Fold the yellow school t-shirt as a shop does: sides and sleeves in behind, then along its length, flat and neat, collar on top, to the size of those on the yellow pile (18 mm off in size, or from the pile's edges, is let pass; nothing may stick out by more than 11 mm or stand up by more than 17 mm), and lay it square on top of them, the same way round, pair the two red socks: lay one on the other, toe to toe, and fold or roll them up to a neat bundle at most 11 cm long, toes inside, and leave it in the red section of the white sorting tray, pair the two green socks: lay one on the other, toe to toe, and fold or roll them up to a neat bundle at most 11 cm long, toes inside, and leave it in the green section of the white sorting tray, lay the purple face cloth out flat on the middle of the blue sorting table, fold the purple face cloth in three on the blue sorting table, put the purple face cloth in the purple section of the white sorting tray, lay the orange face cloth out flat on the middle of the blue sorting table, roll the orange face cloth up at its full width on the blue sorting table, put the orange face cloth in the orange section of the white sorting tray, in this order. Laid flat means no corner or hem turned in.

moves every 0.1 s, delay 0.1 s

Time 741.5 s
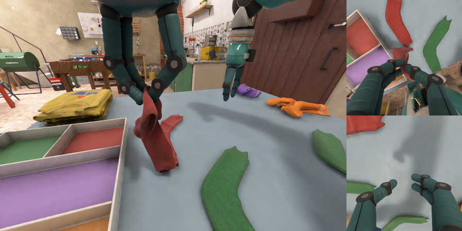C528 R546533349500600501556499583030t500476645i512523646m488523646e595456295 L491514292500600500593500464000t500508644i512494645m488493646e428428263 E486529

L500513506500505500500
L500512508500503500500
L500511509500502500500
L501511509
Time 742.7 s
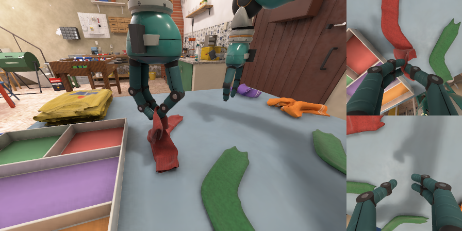C528 R546533349500600501556499583030t500476645i512523646m488523646e595456295 L492527305500600500589500455000t500508644i512494645m488493646e433440270 E486529

L501510511501504500500
L501509511500504500500
L501508511500504500500
L501508511500504500500
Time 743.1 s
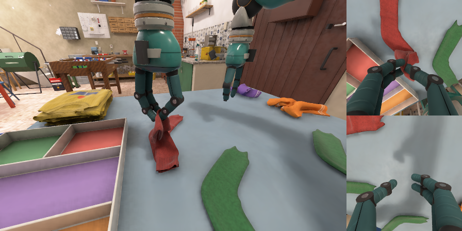C528 R546533349500600501556499583030t500476645i512523646m488523646e595456295 L493531310500600500586500449000t500508644i512494645m488493646e435444271 E486529

L501507510500504500500m500504498
L501507508500504500500
L501506507
L500504506501501500500
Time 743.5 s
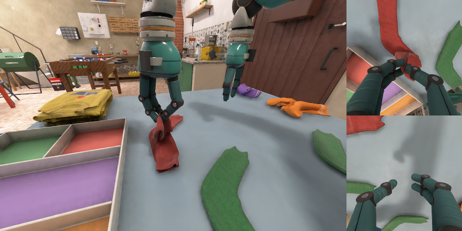C528 R546533349500600501556499583030t500476645i512523646m488523646e595456295 L493534314500600500584500445000t500508644i512494645m488493645e437448273 E486529

hold
hold
hold
hold
L500501502500503500500
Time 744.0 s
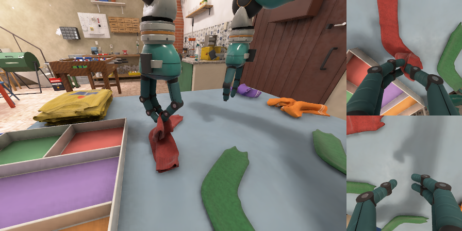C528 R546533349500600501556499583030t500476645i512523646m488523646e595456295 L493534314500600501583501445000t500508644i512494645m488493645e437449273 E486529

L499503504499506500500
L498505506499510500500
L498507508500512499500
L497507509500513499500
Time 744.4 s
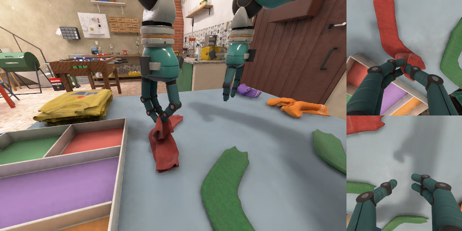C528 R546533349500600501556499583030t500476645i512523646m488523646e595456295 L493536317500600500575500434000t500508644i512494645m488493645e438452273 E486529

L497508509500513500500
L497507510500513500500
L498507510500514500500
L498507509500514500500
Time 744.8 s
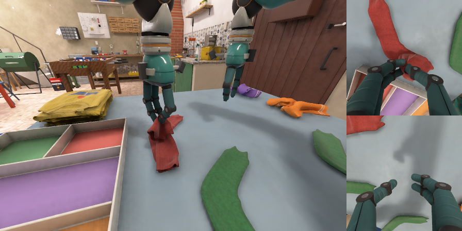C528 R546533349500600501556499583030t500476645i512523646m488523646e595456295 L491539321500600499563499422000t500508644i512494645m488493645e438455274 E486529

L498507508501513500500
L499506508501513500500
L500506507500513500500
L501506507500513500500
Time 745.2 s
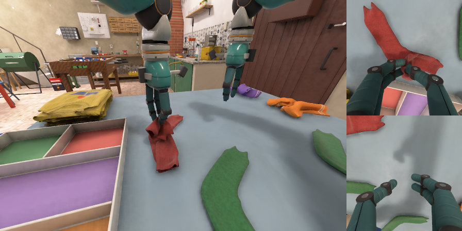C528 R546533349500600501556499583030t500476645i512523646m488523646e595456295 L491542324500600500544500410000t500508644i512494645m488493645e441460274 E486529

L501505508501513500500
L501506508501513500500
L501507508501513500500
L501507508501513500500
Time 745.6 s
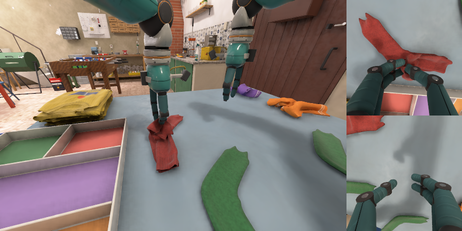C528 R546533349500600501556499583030t500476645i512523646m488523646e595456295 L491545328500600501525501403000t500508644i512494645m488493645e443464275 E486529

L502506508501513500500
L502505507501514501500
L502505507501514501500
L502505508501513500500
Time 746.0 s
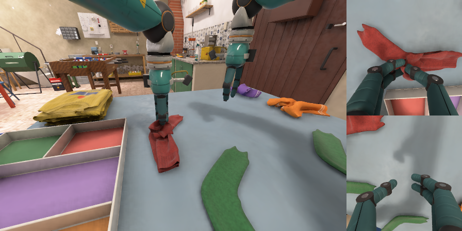C528 R546533349500600501556499583030t500476645i512523646m488523646e595456295 L492547331500600502507502400000t500508644i512494645m488493645e446466275 E486529

L502505508501513499500
L504505508501513499500
L505505508501513500500
L505505507501513500500
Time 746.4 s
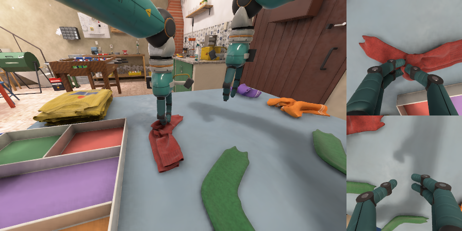C528 R546533349500600501556499583030t500476645i512523646m488523646e595456295 L494549334501600503486503401000t500508644i512494645m488493645e451471275 E486529

L505505507501513500500
L505505507501512500500
L504504505501510500500
L503503504501507500500
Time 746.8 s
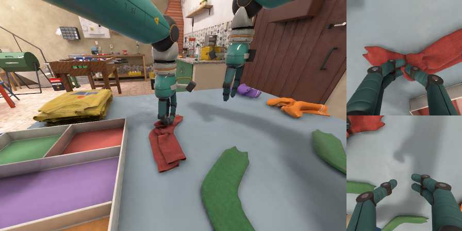C528 R546533349500600501556499583030t500476645i512523646m488523646e595456295 L496551337502600504468504405000t500508644i512494645m488493645e456474274 E486529

L503502503501505500500
L502501502
hold
hold
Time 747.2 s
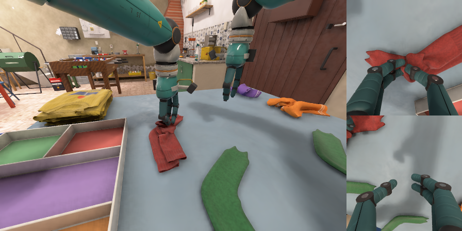C528 R546533349500600501556499583030t500476645i512523646m488523646e595456295 L496552338502600504464505407000t500508644i512494645m488493645e458475274 E486529

hold
R500500494500497500500t500499500i500501500m500501500
R499500487500495500500
R498500479500492500500
R496500474500490500500
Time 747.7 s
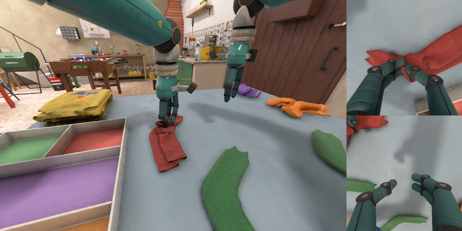C528 R546533345500600501552499586031t500475645i512524646m488524646e598455294 L496552338502600504464505407000t500508644i512494645m488493645e457475274 E486529

R495501473500489500500
R494502474499488500500
R492503475499488500500
R491503477499489500500t500499500i500501500m500501500
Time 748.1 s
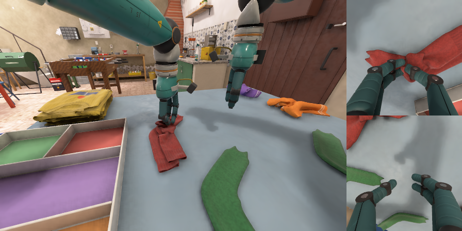C528 R543533334500600501536499593031t500475645i512524646m488524646e602454292 L496552338502600504464505407000t500508644i512494645m488493645e457475274 E486529

R489504478500489500500
R487504479500488500500
R486504478499488500500
R485504478499489500500
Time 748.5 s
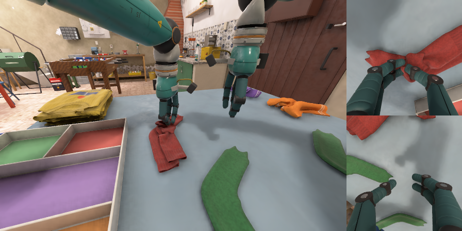C528 R538535324500600501520499598033t500474645i512524646m488525646e602455292 L496552338502600504464505407000t500508644i512494645m488493645e457475274 E486529

R483505479500489500500e492499504
R481506480500488500500e489500506
R479507481500488500500e487502507
R479507482500489500500
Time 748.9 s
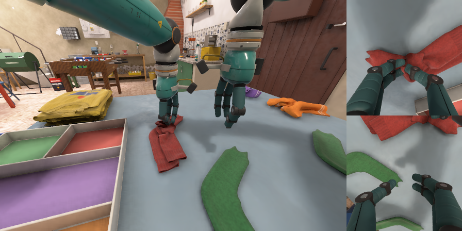C528 R531537315501600501502499600033t500474645i512525646m488525646e597455294 L496552338502600504464505407000t500508644i512494645m488493645e458475274 E486529

R478506485500489501500
R478507488499489500500
R477508491500489500500
R475509493501490500500
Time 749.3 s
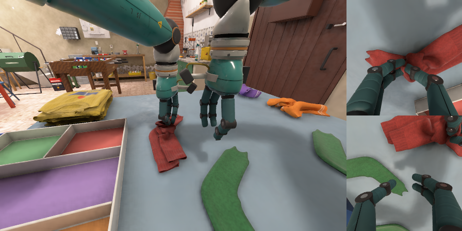C528 R521540309500600500486500599033t500474645i512525646m488525646e589458298 L496552338502600504464505407000t500508644i512494645m488493645e458475274 E486529

R473511493501490501500
R473513493500490501500
R478514495501491500500
R483516498501492500500
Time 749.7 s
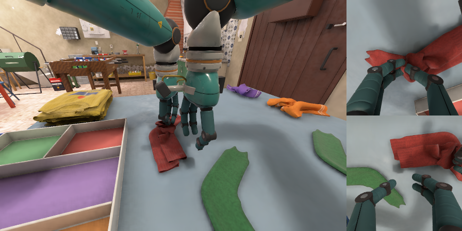C528 R510545306500600501471499596033t500474645i512525646m488525646e579462301 L496552338502600504464505407000t500508644i512494645m488493645e458475274 E486529

R489516499501495500500
R495516499
R498514499
R499512499500500501500
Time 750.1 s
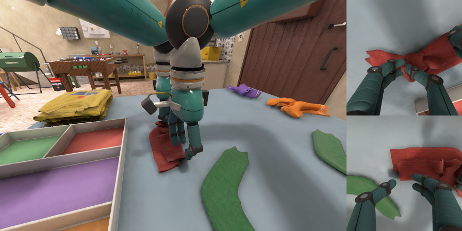C528 R506552306500600502466498594033t500474645i512525646m488525646e575467302 L496552338502600504464505407000t500508644i512494645m488493645e458475274 E486529

R499506500
hold
hold
R500500500
R500501500
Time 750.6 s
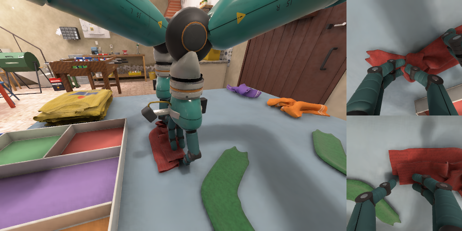C528 R505554306499600502466497594033t500474645i512525646m488525646e575468302 L496552338502600504464505407000t500508644i512494645m488493645e458475274 E486529

R500502500
R500503500
R500503500
hold
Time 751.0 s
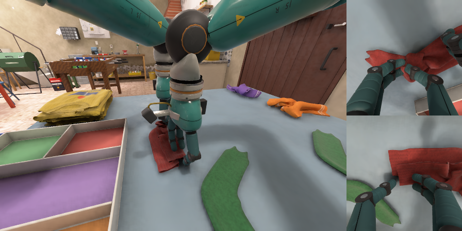C528 R505555306499600503466497594033t500474645i512524646m488525646e575468302 L496552338502600504464505407000t500508644i512494645m488493645e458475274 E486529

R500503500i500501501
hold
R501502500i500502501
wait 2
Rt500502500i500500501m500498500
R500502501
Ri500498501
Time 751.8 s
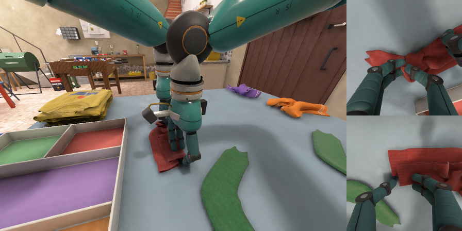C528 R505555306499600503466497594031t500476645i512523646m488523646e575468302 L496552338502600504464505407000t500508644i512494645m488493645e458475274 E486529

R499502502t500501500i500500501
R499502502500500499500t500505499i500497500m500497500
R500502502t500504501i500497501m500496501
R500502502t500501500i500500501m500499500
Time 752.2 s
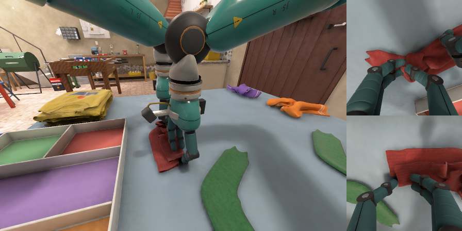C528 R505555307499600503466497594024t500479645i512519646m488521646e575468302 L496552338502600504464505407000t500508644i512494645m488493645e458475274 E486529

R499502502t500503499i500497500m500497499
R499503502t500508497i500495499m500494498
R500502502i500495499
R500502502
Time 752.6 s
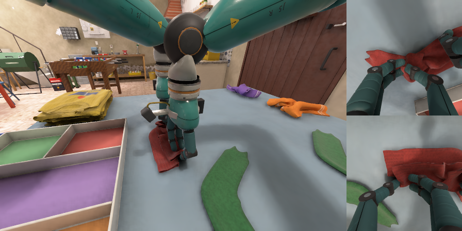C528 R505556308499600503466497594013t500485643i512515645m488516645e574469302 L496552338502600504464505407000t500508644i512494645m488493645e458475274 E486529

R500502502500500500500t500503500i500497500m500497500
R499502502t500502500i500498500m500497500
R499502502t500502500i500498501
R499502502t500503500i500498501m500497500
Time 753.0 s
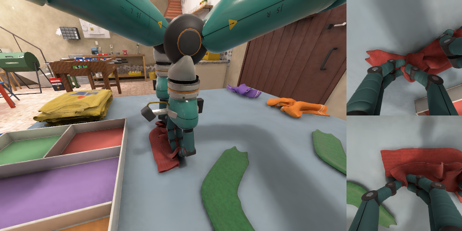C528 R504556309499600503466497594006t500488643i512511644m488512645e574469302 L496552338502600504464505407000t500508644i512494645m488493645e458475274 E486529

R500502502
R500503502t500503500i500499501m500498500
Ri500499501m500498500
R500502500t500503500i500499501m500498500
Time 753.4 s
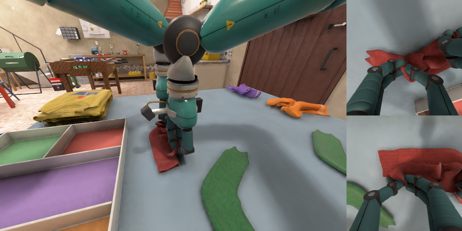C528 R504556310499600503466497594000t500492643i512507644m488509645e573469303 L496552338502600504464505407000t500508644i512494645m488493645e458475274 E486529

Ri500499501m500498500
Rt500503499m500498500
Rt500503499i500498501m500497500
hold
Rt500503499i500498500
Rt500504499i500498500m500497499
hold
R501503499
R500500500500500500500i500497500m500497499
Rt500504498
R501500499
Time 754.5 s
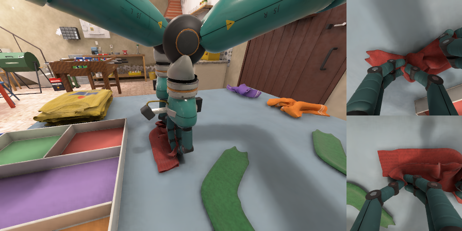C528 R504555310499600503466496594000t500493644i512506645m488507645e574469303 L496552338502600504464505407000t500508644i512494645m488493645e458475274 E486529

R501498498m500496499
R501495498
R501493497t500505498
R500493497i500497499
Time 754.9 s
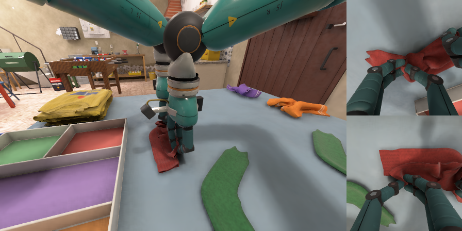C528 R504554309499600503466496594000t500493644i512506645m488507645e574468302 L496552338502600504464505407000t500508644i512494645m488493645e458475274 E486529

R499493496
R499494495
R499495495i500496499
R499495496
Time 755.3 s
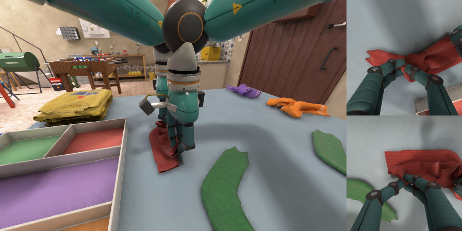C528 R504551307499600503466496594000t500493644i512506645m488507645e575466302 L496552338502600504464505407000t500508644i512494645m488493645e458475274 E486529

R499496497
R499498497
hold
hold
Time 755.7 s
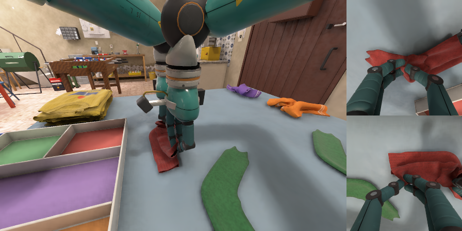C528 R504550306499600503466496594000t500493644i512506646m488507645e574465302 L496552338502600504464505407000t500508644i512494645m488493645e458475274 E486529

hold
R500500499
R499499498 L500499500
R499499497 L500498500
R499499496 L500497500
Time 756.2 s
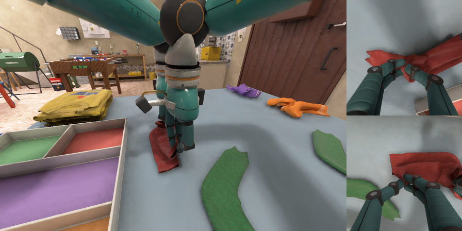C528 R503549305499600503466496594000t500493644i512506646m488507645e574465302 L496551338502600504464505407000t500508644i512494645m488493645e458475274 E486529

R499500495 L500498500
R498499494 L500498500
R498499494 L500498500
R499499494 L499498500
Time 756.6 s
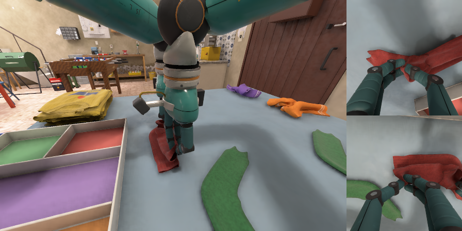C528 R503549303499600504466496594000t500493644i512506646m488507645e574465302 L497550338502600504464505407000t500508644i512494645m488493645e457474274 E486529

R499499494 L499498500
R499499495 L500498500
R499498495 L500498500
R499498494
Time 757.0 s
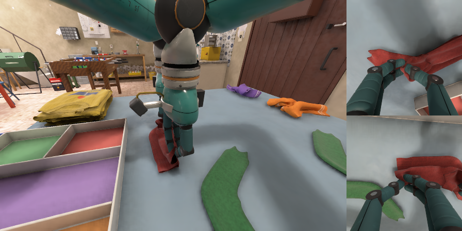C528 R502548301499600504466496594000t500493644i512506646m488507645e573465303 L496549338502600504464505407000t500508644i512494645m488493645e457473274 E486529

R498498494 L500499500
R498499495m500496498 L500498500
R499499496
R499499496 L499498501
